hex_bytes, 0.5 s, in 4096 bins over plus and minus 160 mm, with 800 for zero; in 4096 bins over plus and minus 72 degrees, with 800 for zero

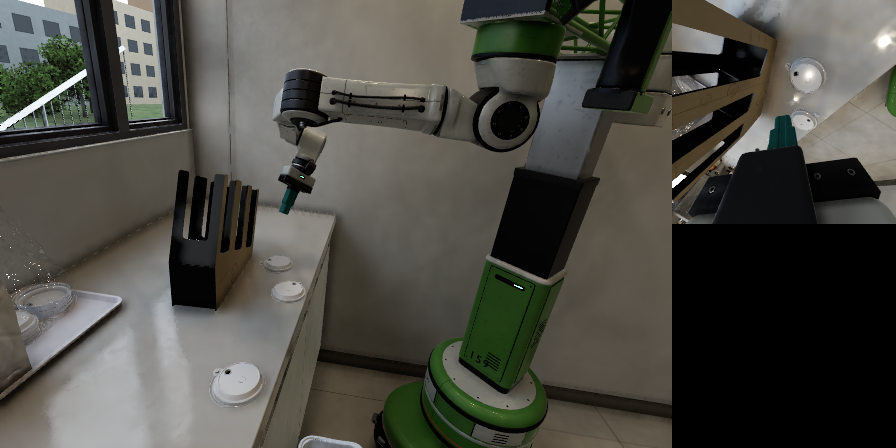R -124 333 929, -30 87 -40, 80 46 39, 0. Camera 512, 3 37 93, 100 -9 0

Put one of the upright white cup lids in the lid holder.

5EE8129E77D89BCB2C635
